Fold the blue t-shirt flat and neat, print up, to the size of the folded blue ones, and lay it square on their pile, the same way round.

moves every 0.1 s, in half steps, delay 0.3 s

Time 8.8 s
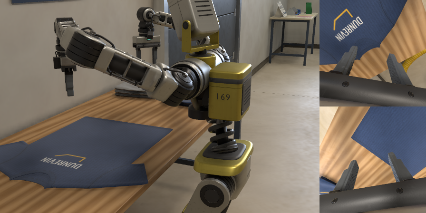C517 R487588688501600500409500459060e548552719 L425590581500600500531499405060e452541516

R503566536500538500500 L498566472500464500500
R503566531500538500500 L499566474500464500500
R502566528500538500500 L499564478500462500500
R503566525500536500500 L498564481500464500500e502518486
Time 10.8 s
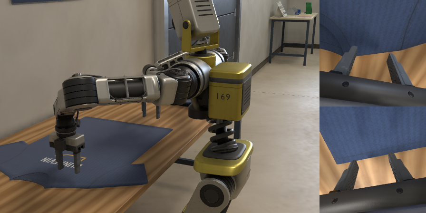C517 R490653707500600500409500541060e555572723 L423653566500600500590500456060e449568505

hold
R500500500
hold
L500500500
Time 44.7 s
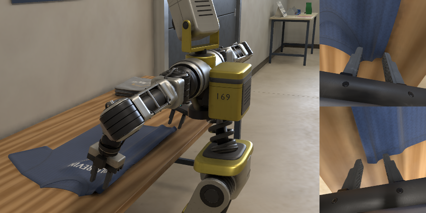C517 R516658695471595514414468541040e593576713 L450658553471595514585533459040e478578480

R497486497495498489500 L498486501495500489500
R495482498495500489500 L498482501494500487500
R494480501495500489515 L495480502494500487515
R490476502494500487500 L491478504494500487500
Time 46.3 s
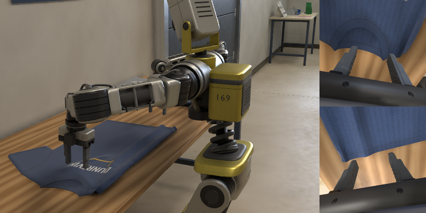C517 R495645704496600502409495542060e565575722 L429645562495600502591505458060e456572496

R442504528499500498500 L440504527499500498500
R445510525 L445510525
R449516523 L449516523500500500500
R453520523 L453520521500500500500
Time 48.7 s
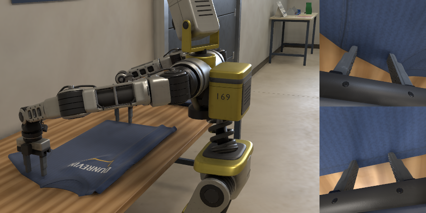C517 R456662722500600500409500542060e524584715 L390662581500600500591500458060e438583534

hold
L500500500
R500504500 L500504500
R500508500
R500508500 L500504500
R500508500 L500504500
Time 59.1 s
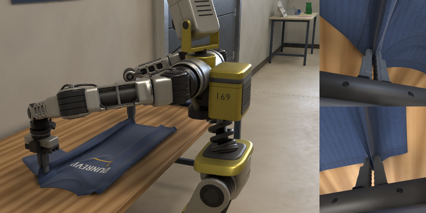C517 R466657718501600500409501542006e535580720 L399657576500600499591500458005e441579522

R524466489499500498500 L524466489499500498500
R526466489 L525464487498500496500
R526464489498502496500 L525464487
R527464488 L527464488
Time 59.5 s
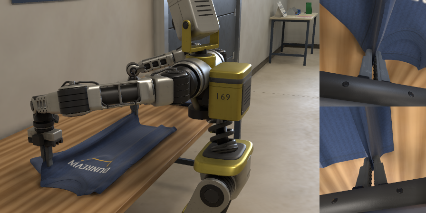C517 R471650716502600500409502542006e540578721 L404650574501600499591499458005e443576517

R528464485 L529464487499500498500
R529462487499500498500 L531462486498500496500
R529462487498500496500 L530462484
R531464486 L530464484
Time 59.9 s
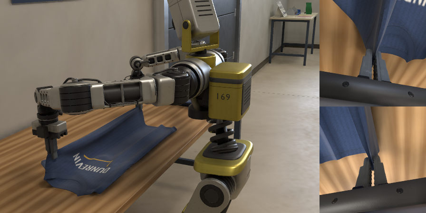C517 R476642713503600499410503543006e545575722 L409642571503600499591497458005e445573512

R531462486 L531464486499500498500
R531462486499500498500 L533462485
R531464486 L530462484499500498500
R532466483 L530466484
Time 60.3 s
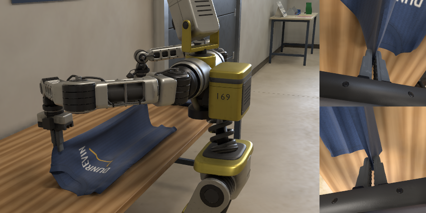C517 R483634710505600498410505543006e551573723 L416633568504600498590496458005e449570506

R532464483 L533466485e516486482
R533466485 L533466485
R533468485 L533466485
R533468485 L532468483
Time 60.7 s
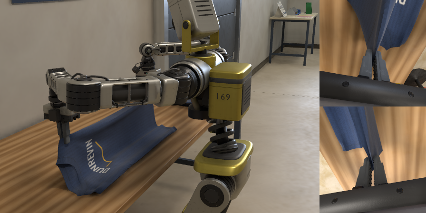C517 R489626707505600498410505543006e557571723 L423625565505600498590495458005e452568501

R531468486 L530470484
R531470486 L531470486
R529472487 L531472486
R529474487500500500500 L529472487500500500500
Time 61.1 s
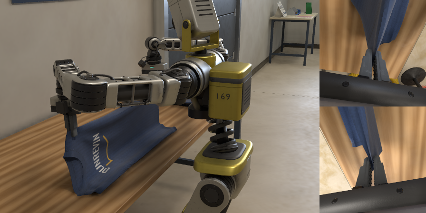C517 R497618704505600498410505543006e563570723 L430618561505600498590495458005e456566497

R527474486501500502500 L527474486501500502500
R527474488 L526476489
R526476489501500502500 L525476487501500502500
R524478489501500502500 L524478489502500504500
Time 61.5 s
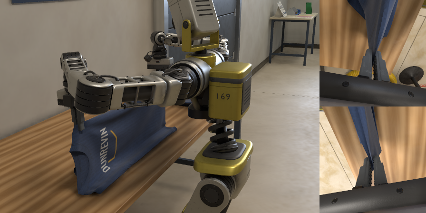C517 R503612701505600498410505543006e568570722 L436612558505600498590495458005e460566493

R522480490501500502500 L524480489
R522482490501500502500 L522482490501500502500
R520484491501500502500 L519482489
R518484492501500502500 L517484490501500502500
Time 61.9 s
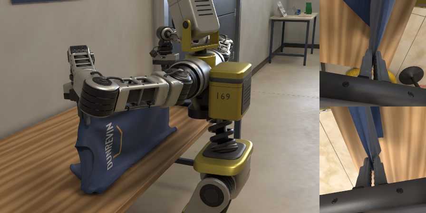C517 R508607698503600499410503543006e573570721 L441607556503600499590497458005e464566490

R515486493501500502500 L515486493
R509492496 L509492496
hold
hold
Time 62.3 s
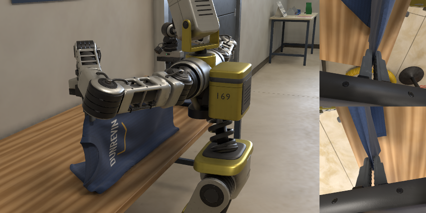C517 R512603696501600500410501543006e576571720 L446603554501600500591499458005e467567487

hold
hold
hold
hold
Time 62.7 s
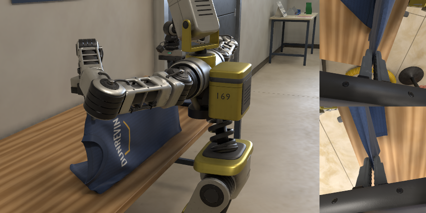C517 R514602695501600500410501543006e577571720 L447602553501600500591499458005e467567487

hold
hold
hold
hold
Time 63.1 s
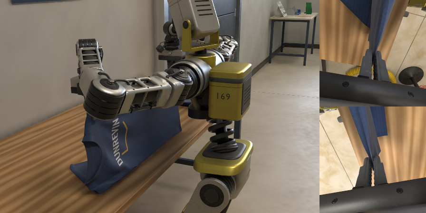C517 R514602695501600500410501543006e577571720 L447602553501600500591499458005e467567487

hold
hold
hold
hold
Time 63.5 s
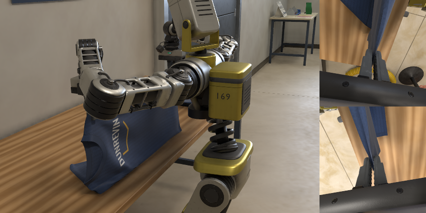C517 R514602695501600500410501543006e577571720 L447602553501600500591499458005e467567487

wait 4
R498500501 L498500501
R493502503499500498500 L493502503497500499500
R485504507498500496500 L485504507497500497500
R481506511498500495500 L480506509498500495500
R479506512498500495500 L476508511498500495500
R476508511498498495500 L476508511498500495500
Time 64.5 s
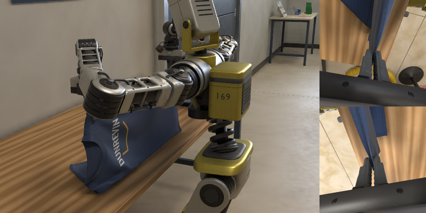C517 R513602696501600499410501543006e577571720 L447602554501600499591499458005e466566488

R474510511497498493500 L474510511497500493500
R473512514497500493500 L473512512497500493500e479488522
R472514515497500493500e469490503 L471516513495500494500
R469518514496500491500e467488504 L472518515494500492500
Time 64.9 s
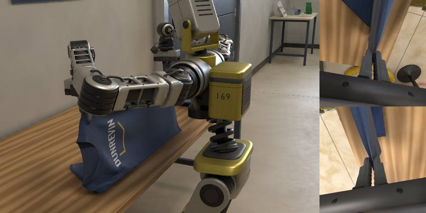C517 R510603698505600498410505543006e571570721 L443603556505600498590495458005e462565491

R469520514498500490500 L472520515496500491500
R470524516498500490500 L469522514496500491500
R472524515496500491500 L469524514496500491500
R471526513495500489500 L469526514496500491500
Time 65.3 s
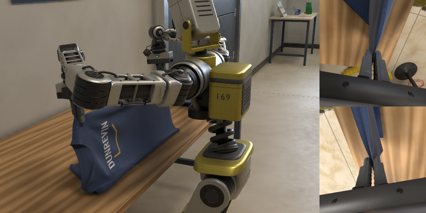C517 R503607701512599494410513542006e564568722 L436607559512599494590487458005e457563497

R469526514495500489500 L471528513496500491500
R471528513496500491500 L471530513495500489500
R473530514496500491500 L471530513496500491500
R473532514496500491500 L473530512496500491500
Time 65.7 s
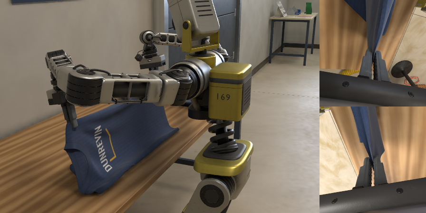C517 R496612704520598491412522541006e555568723 L429612562519598491589479459005e452564503

R474532511496500491500 L476532511496500491500
R476532511496500491500 L478532510494502492500
R479530512497500493500 L478530510495500494500
R483530510497500493500 L480530509497500493500
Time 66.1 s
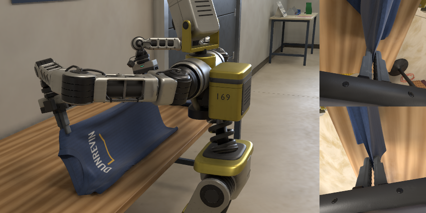C517 R490619707527596488413530540006e547569722 L423619565527596488587471460005e447565510

R484530507497500493500 L482530508497500493500
R484528507498500495500 L485528507497500493500
R485526507498500495500 L487526506498500495500e488508527
R489524505498500495500 L489526505498500495500e491506524
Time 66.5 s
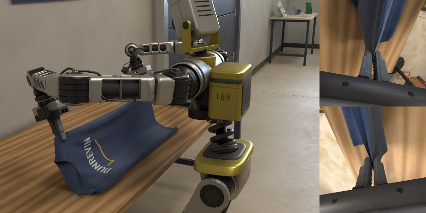C517 R485626709533593485416536539006e539571721 L418626567533593484584464461005e443568518

R491524504498500495500 L489524505498500496500
R491522504498500496500 L491522504498500496500
R493518503498500496500 L493518503498500496500
R497510503 L496510502
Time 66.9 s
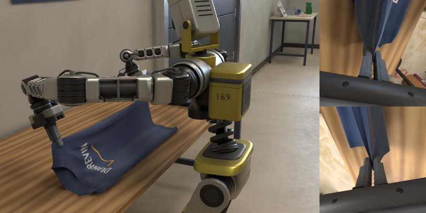C517 R482631710537591483417541539006e533573720 L415631568537591482582459462005e441570523

hold
R500500500
hold
hold
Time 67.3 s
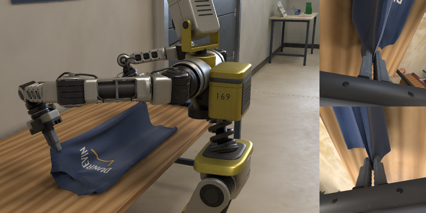C517 R481635711540590481419544538006e530575719 L414635569540590481581456462005e439572527

hold
hold
hold
hold
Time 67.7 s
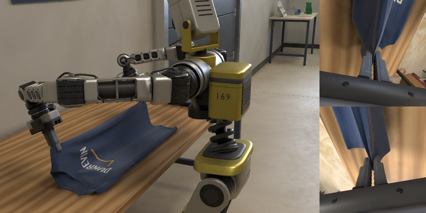C517 R481635711539590481419544538006e530575719 L414635569540590481581456462005e439572527

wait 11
R498506501501500497500 L498508501
R496514502 L496514502497500499500
R495520502499500498500 L493520503
R495522504499500498500 L493520503499500498500
R493520503499500498500 L491520504
R489518505 L488520503
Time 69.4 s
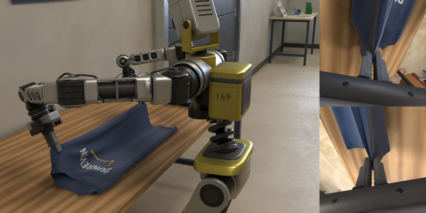C517 R480637711540590482419544538006e529575718 L414637569540590481581456462005e439573528

R484518507 L485516507
R480516509501500502500 L482514508501500502500
R476514511502500504500 L476514511502500504500
R473512514502500504500 L473512512502500504500
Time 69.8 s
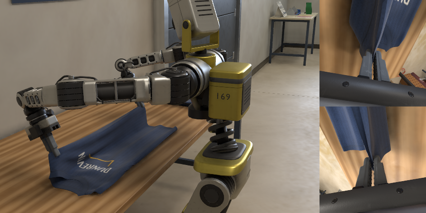C517 R479641712541589481419545538006e526577717 L412641570541589481581455462005e438575531

R470512516502500504500 L470512516502502504500
R469512514504500505500 L468512517502502505500
R471514513504500505500 L469514514502500505500
R473516512503498507500 L473516512503500507500
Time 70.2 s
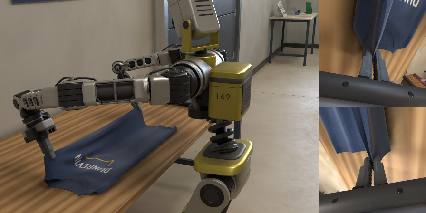C517 R473644715540590482419544538006e521579715 L407644572539590481582457462005e437577536

R473518512503498507500 L474520511503500507500
R473520514503500507500 L474520511502500510500
R474522511504500509500 L474522511502500510500
R479522512504500509500 L476522511504500509500
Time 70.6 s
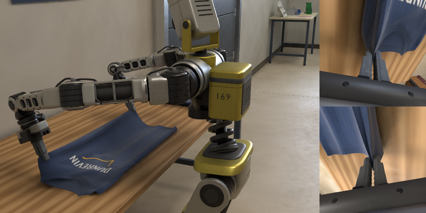C517 R468647717537591483417540539006e516581711 L401647575536592483583460461005e437580543

R481520511503500507500 L480522509503500507500
R482522508503500507500 L481522506503500507500
R485522507505500506500 L485522507503500507500
R488520508505500506500 L487520506503500507500
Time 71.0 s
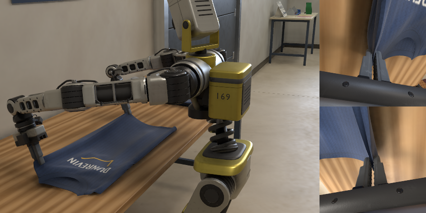C517 R462652720530594486415534540006e512583709 L395652578530594485585467460005e437582548

R489520505502500505500 L489520505502500505500
R491520504502500505500 L489520505502500504500
R491518504 L491518504502500504500
R494514505502500504500 L495514502502500504500
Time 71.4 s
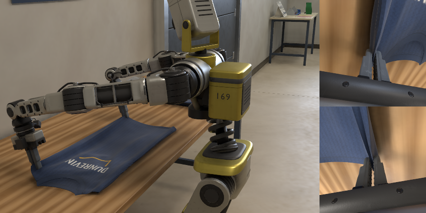C517 R458656722526596489413528541006e511585707 L392657579525596488587472459005e438585550

R496508502 L496508502502500504500
hold
hold
hold
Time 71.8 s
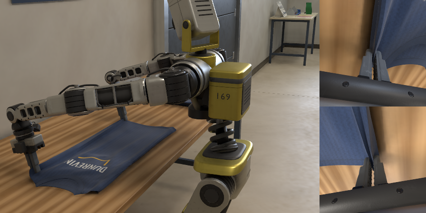C517 R457660722524597490412526541006e509587706 L390660580523597489588475459005e438587553

hold
R500500500500500500514 L499500498500500500515
hold
R500500500500500500520 L500500500500500500521
hold
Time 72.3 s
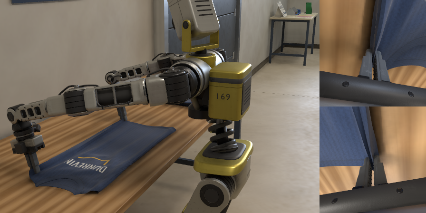C517 R456661723523597490412525541006e510587706 L390661581521597489588476459005e438587552

hold
hold
hold
R496492502501500502510 L499492503500500500510
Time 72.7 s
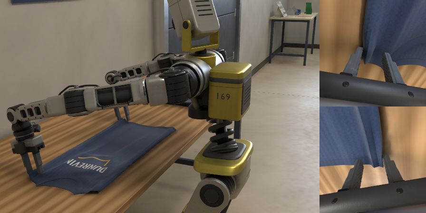C517 R456661723523597490412525541040e510587706 L389661580521597489588476459040e438587552

R494482501502500504500 L497482503501500502500
R492472501502500505500 L495472504502500504500
R494468501502500505515 L495468504502500505515
R496464500503500507500 L497464503505500506500
R499464498502500510500 L500464500506500508500
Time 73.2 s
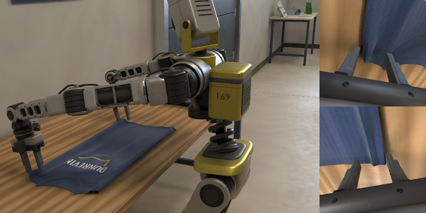C517 R456660723522597490412524541050e510586707 L389660581521597489588476459050e438586552

R501464497503500512500e533472525 L502464499505500511500
R504466498505500511500e537474523 L506468499505500511500
R507472497504500509500e533478520 L505472498504500509500e504476461
R505478498503500507500 L505476496503500507500e502476471
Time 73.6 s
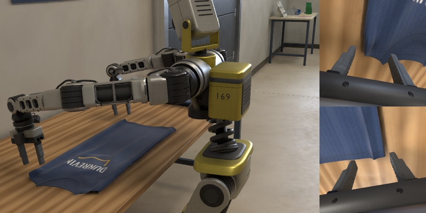C517 R455652723516598493411517542065e515582711 L389651581516598493589482458065e437581545

R504488498
R502498499501500502500 L502498499
hold
hold
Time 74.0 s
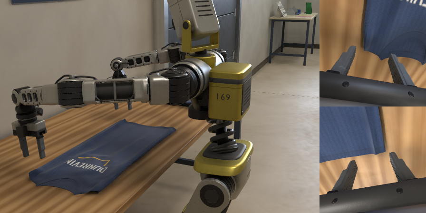C517 R456645722508600496410509542065e522577715 L390645581508600496590491458065e437575536

R498498495500496500505 L511498504501494502505
R494498487500490500500 L523498507501490502500
R492498482501486502500 L532498508501488502500
R492498482501486502500 L535498510501486502500
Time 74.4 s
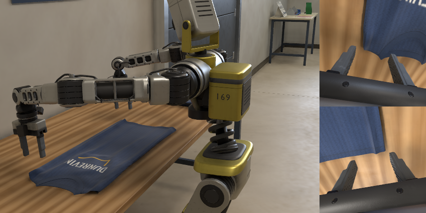C517 R456645722507600496410508542065e522577715 L390645581508600496590491458065e437575536

R491498480499484503500 L538498511500484500500
R489498476499482503500 L543498513500482500500
R486498473501480502500 L546498514501480502500
R484498470501478502500 L549498515501478502500
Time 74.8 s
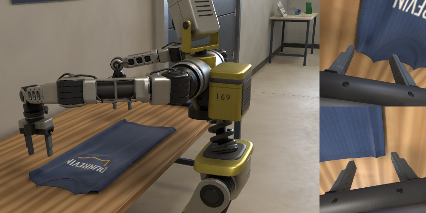C517 R455644719507600498406507534070e522577715 L396644583507600497594493466070e438574531

R485498467499478503500 L552498518501476502500
R485498467499476503500 L556498521501476502500
R484498465501474502500 L557498520499474503500
R483498462501474502500 L558500522499474503500
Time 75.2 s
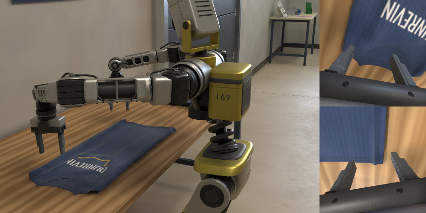C517 R452644713506600498402506520070e520576714 L406644586506600498598494480070e439573527

R483498462499474503500 L560500526502472504500
R481500458500472504500 L561498528502472504500
R480500456500470504500 L561498528501470502500e497492512
R478500457499470503500 L560500530501470502500e496490515
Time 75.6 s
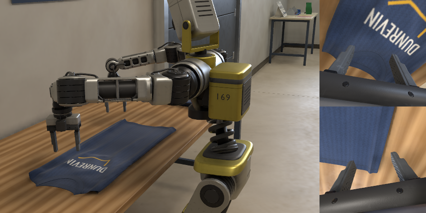C517 R448644706504600500400504501070e517576712 L418644590504600499600496499070e440571525

R478500455499470503500 L560500530501470502500e495494522
R479500454500470504500 L560500530501468502500e494494527
R479500453501470502500 L559500533502468504500e493496529
R479502453499470498500 L557502534501468502500
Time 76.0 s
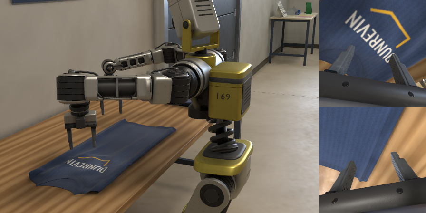C517 R444643696502600500402502479070e513576710 L431643597501600500598499521070e439570527

R479506453497470497500 L555506534503470501500
R479508453497470499500 L553508535503470501500
R480510452497470499500 L552508533503470501500
R480510450497470499500 L551510534503470501500
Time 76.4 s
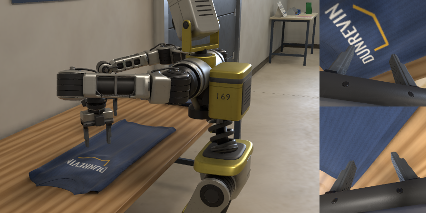C517 R439643686501600500410501457070e507577706 L444643603499600501590500543070e438569534

R480512452499472498500 L548512533503472501500
R479512454499474498500 L545512532503474501500
R482514455497474499500 L543514531503474501500
R483514457497476499500 L541514532503474501500
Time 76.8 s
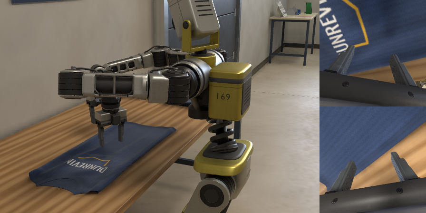C517 R435646675502600498422501438070e501579699 L455645611497600502578501562070e437571543

R484514459499478498500 L538514531501476502500e502508549
R485512461500478500500 L535512528501478502500e506506548
R485512463498480501500 L531512525503480501500e505508541
R487514466497482499500 L529512524502482499500
